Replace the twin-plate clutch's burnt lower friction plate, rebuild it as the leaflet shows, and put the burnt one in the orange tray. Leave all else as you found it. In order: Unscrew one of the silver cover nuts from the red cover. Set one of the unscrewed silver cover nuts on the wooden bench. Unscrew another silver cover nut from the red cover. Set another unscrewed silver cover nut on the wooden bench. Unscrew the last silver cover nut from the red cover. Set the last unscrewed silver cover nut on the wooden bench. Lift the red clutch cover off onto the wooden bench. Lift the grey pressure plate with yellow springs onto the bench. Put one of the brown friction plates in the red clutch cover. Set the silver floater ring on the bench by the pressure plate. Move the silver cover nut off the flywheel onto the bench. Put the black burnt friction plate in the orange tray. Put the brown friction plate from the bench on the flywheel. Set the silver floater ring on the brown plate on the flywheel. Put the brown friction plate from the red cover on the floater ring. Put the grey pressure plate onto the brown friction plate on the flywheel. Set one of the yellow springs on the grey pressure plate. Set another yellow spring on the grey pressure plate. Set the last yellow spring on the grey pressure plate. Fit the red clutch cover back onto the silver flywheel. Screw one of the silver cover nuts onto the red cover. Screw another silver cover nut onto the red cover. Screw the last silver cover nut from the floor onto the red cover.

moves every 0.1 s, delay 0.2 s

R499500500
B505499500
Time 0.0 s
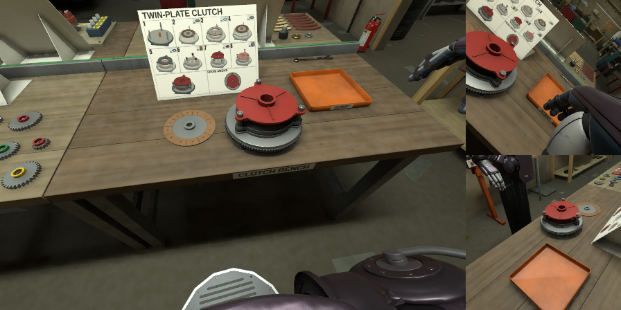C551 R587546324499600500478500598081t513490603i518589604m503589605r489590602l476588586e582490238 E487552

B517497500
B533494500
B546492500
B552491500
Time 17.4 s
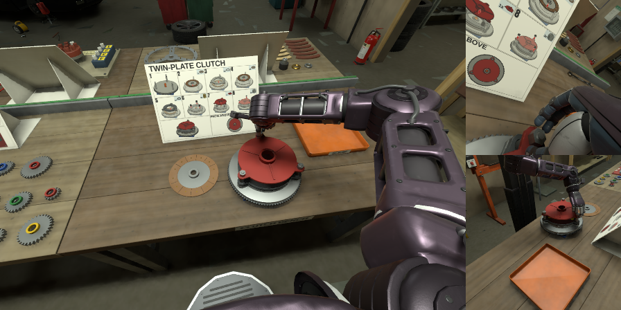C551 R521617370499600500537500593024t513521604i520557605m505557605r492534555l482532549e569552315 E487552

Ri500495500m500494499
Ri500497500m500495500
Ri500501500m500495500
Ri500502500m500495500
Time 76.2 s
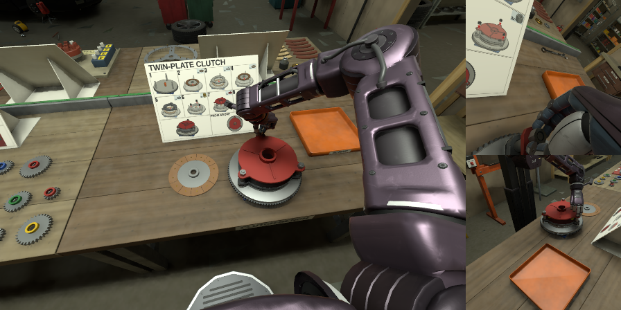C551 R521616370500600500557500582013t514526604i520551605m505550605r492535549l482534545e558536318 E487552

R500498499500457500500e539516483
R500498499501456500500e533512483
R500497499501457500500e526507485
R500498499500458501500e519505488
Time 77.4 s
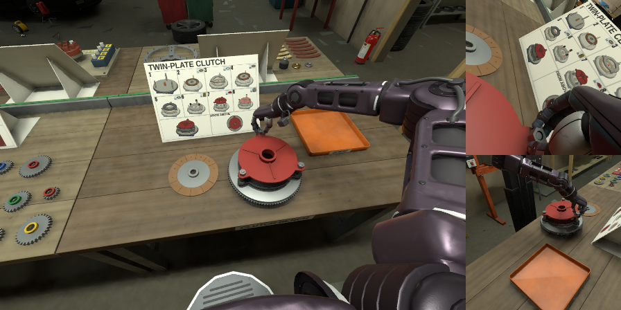C551 R521614369501600499416501555013t513526604i520552605m505551606r491536548l482535543e579547309 E487552

R499498498501456500500i499495498r500500499l500500499e467511517
R499498498501456500500t501507498e458508520
R499498497500464500500t502507498i499495499e460506517
R499499498500480500500
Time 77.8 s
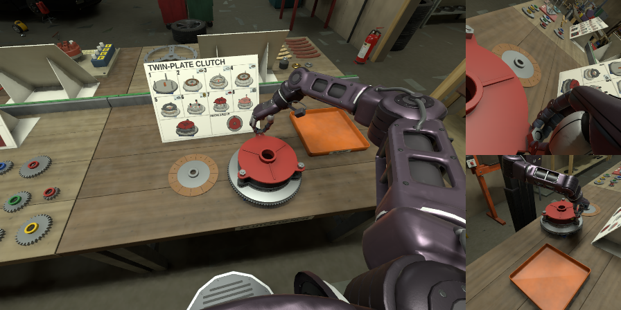C551 R521615370500600499401500490011t512527604i520552605m505550605r491536548l482535544e565556316 E487552

hold
Rt502507498i499497499m500497499
Rt501506499m500498499
Rt501505499i500498499l500500501
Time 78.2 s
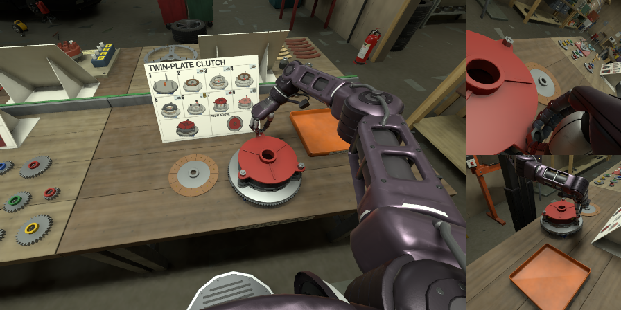C551 R521614370499600499406499465011t512526604i520551605m505549605r491536547l482535543e559557318 E487552

Rt501502500i500499500m500499500l500500501
Rt500499500i500501500m500501500l500500499
Rt500497500i500503500m500503500l500500499
Rt500495500i500505500m500505500
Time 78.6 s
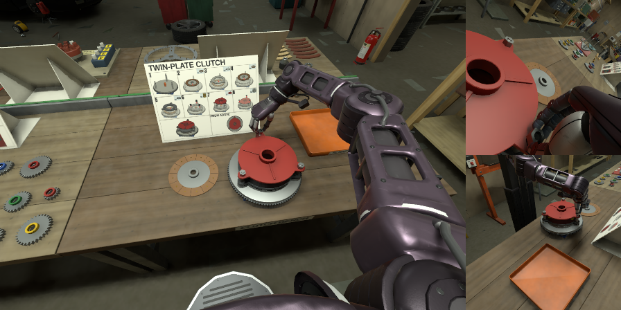C551 R521614370500600499406500465012t512526604i520552605m505550605r491536548l481535544e559557318 E487552

Rt501493500i500507500m500509500r500499503l500500501
Rt501496500i500505500l501498505
Rm500504500r501497504l501499503
Rr501498503l501498503
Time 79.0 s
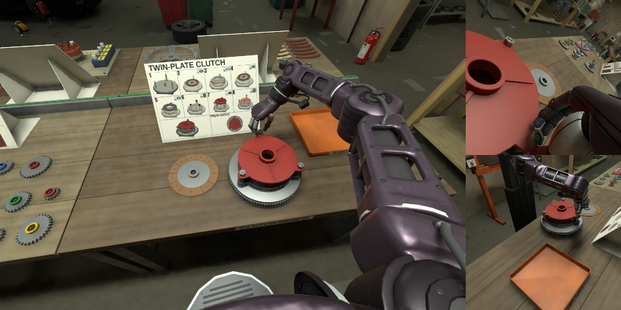C551 R521614370500600499406500465025t512520605i520558605m505557605r491535549l481535543e559557318 E487552

Rr500499503l501499502
hold
Rr500500502
Rl500500501
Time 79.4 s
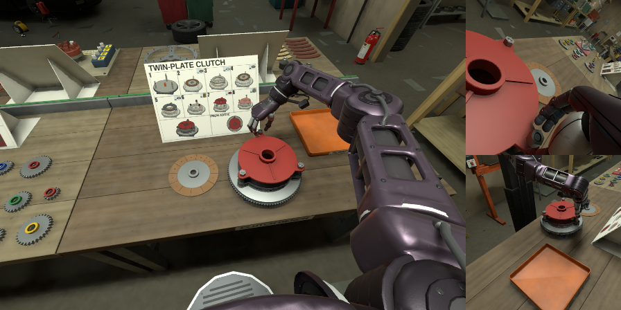C551 R521614370500600499406500465028t513519604i520559605m505559605r492533553l482532548e559557318 E487552

Rl500500501
R499500498500504500500r500501501l500500501
R499500499500511500500
R500500499500517500500l500500501
R500500499500519500500
R499500499500519500500
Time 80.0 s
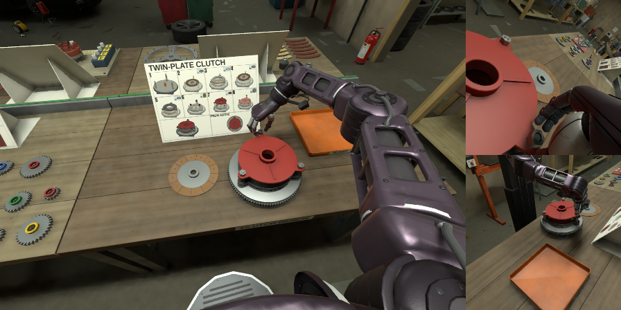C551 R521615370500600499404500472028t513519604i520559605m505559605r492534555l482532549e562557317 E487552

R499501499500519500500
R499500499500516500500
R499499498500509500500
Re503496499
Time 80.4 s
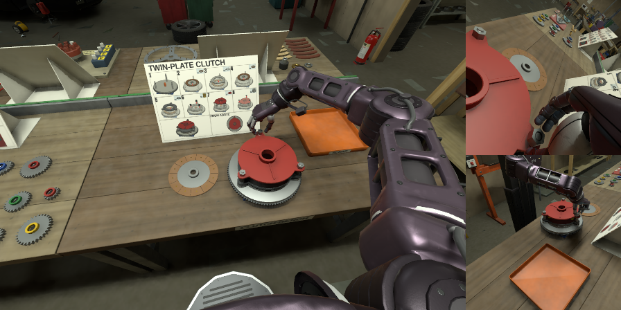C551 R521615370500600499400500498028t513519604i520559605m505559605r492534555l482532550e569556314 E487552

hold
hold
Rt500505500i500495500m500495500
hold
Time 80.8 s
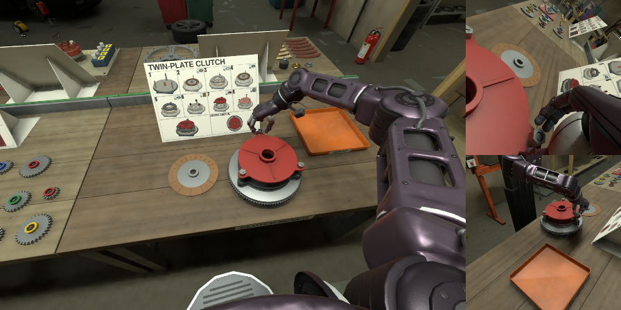C551 R521615370500600499400500506028t513519604i520559605m505559605r492534555l482532550e571554313 E487552

Rt500505500i500495500m500495500
Rt500504500i500495500m500495500
Rt500504500i500495500m500495500
Rt500504500
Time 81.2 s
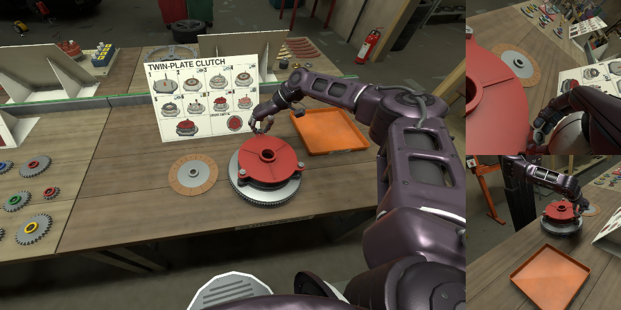C551 R521615370500600499400500506017t513524604i520554605m505554605r492534555l482532550e571554313 E487552

Rt500503499i500498499m500498499
Rt500508497i499497498m500497498r500500498l500501499
Rt501513496i499495498m499494497l501500498
Rt501513496r500500497l501500498
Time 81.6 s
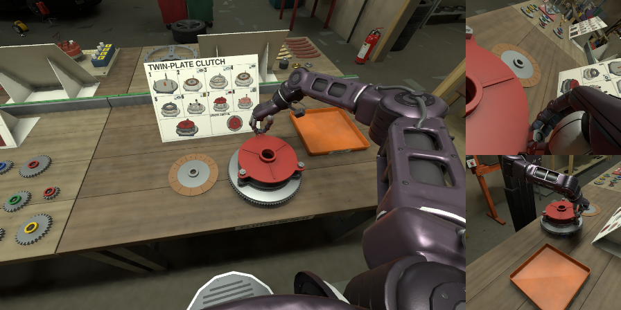C551 R521614370500600499400500506013t513526605i520551605m505552606r492534555l482532550e572554313 E487552

Ri499494498m500493497l501500498
Rt500512496r500500498l500500498
Ri499494498m500492497r500500498l500500498
Rt501513496r500500498l500500498
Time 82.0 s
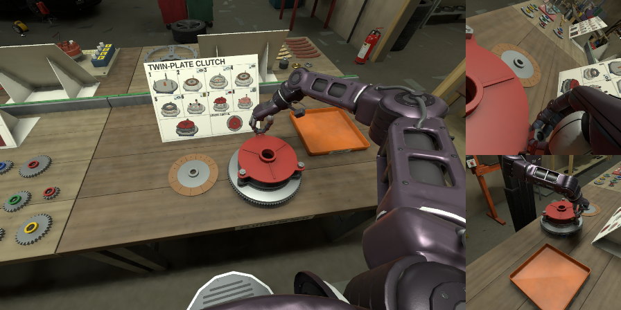C551 R521615370500600499400500506011t513528604i520550605m505551605r492534552l483533547e571554313 E487552

Rr500500498l500500498
R499498499r499500498
R499496499r499501498l500501498
R499495499
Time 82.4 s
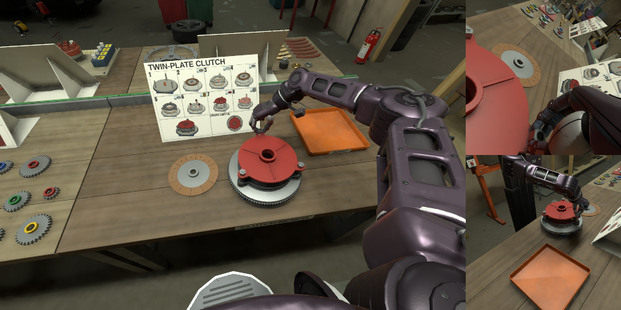C551 R521615370500600499400500506011t513527604i520550605m505551605r492534550l483533545e571554313 E487552

hold
R500498499
Rt500513496r500501499l500501499
hold
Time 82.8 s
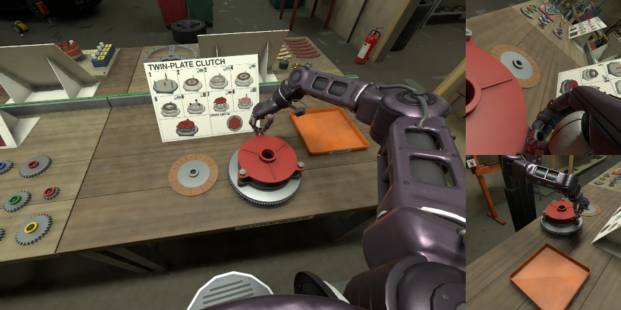C551 R521613370500600499400500506011t514527604i520550605m505551605r491535548l482534543e572554313 E487552

R499499499
hold
R499495499
R499491499
R499488498
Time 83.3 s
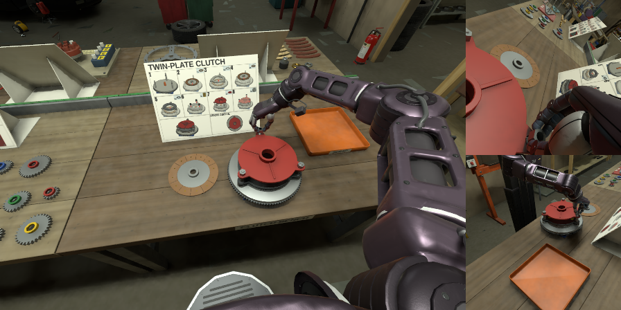C551 R521613370500600499400500506011t513527604i520550605m505551605r491535547l482535543e572553313 E487552

R498488497
R486487487
R472486475
R463486468
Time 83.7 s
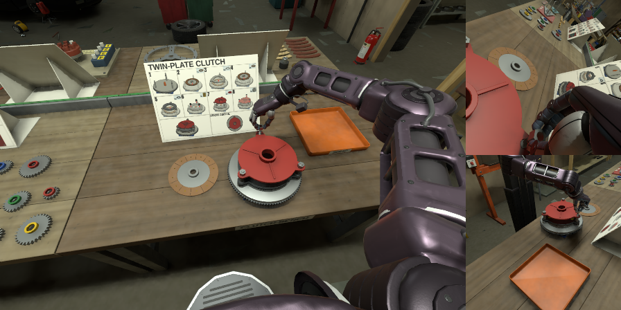C551 R521609369500600499400500506011t513527604i520550605m505551605r491535547l482535543e573551312 E487552

R462489467e502486498
R461495467e496487502
R461500468e493491504
R461505467t499513495r500501499e489495506
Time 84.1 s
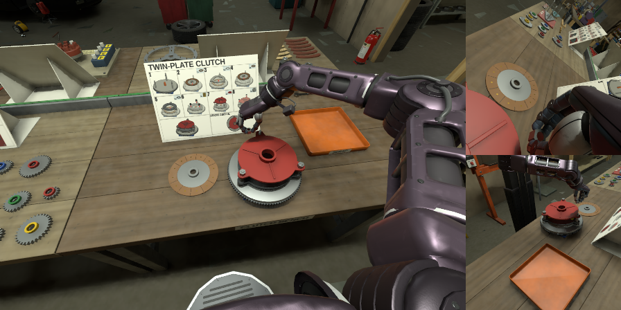C551 R508605359501600499400501506011t513527604i520550605m505551605r491535547l482535543e574548312 E487552

R462507468e486494507
R462510468e481495509
R461509469e478494510
R460510469e473493511
